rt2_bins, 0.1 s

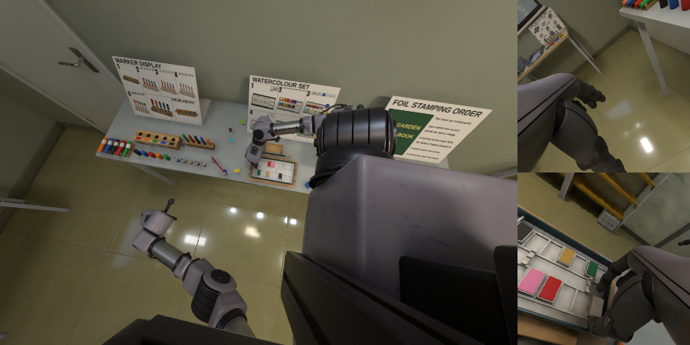R 246 -386 30, 4 -5 -100, 19 98 -4, 23, tips 15 20 124, 22 69 125, 5 45 63, -12 43 56, -28 40 51. L 622 -23 60, 0 0 -100, -100 0 0, 96, tips 15 12 123, 26 -105 124, 5 -106 125, -16 -106 122, -40 -102 103. Base. Camera 170 -51 888, 6 -31 -95, -98 -19 0

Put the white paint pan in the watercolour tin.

0 131 125 134 128 128 117 190 128 127 128 128 129 128 128 128 128 128 128 128 128 128 128 128 128 128 128 128 128 0 128 128 128 128 128 128 128 128 128 128 128 128 128 128 128 128 128 128
